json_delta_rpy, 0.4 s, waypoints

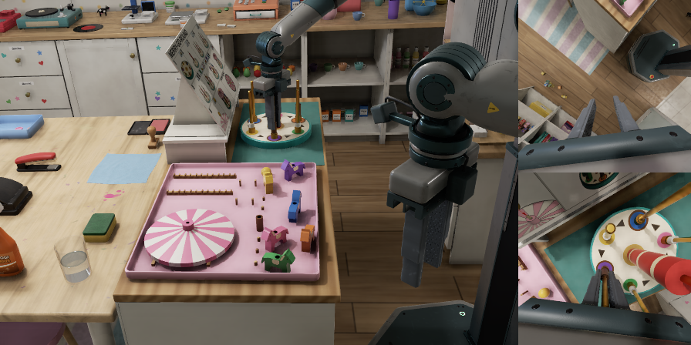R 469 -547 838, 0 0 -100, -72 -70 0, 17. L 396 473 1095, 0 0 -100, -78 -63 0, 42. Base. Camera 647 1000 1570, -7 -86 -50, -99 11 -5

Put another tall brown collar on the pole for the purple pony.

{"right": {"position": {"x": 0.8, "y": 0.2, "z": -0.8}, "rotation": {"roll": 0.0, "pitch": 0.1, "yaw": 0.0}, "grip": 0.25}, "left": {"position": {"x": 0.4, "y": -0.3, "z": 0.1}}}
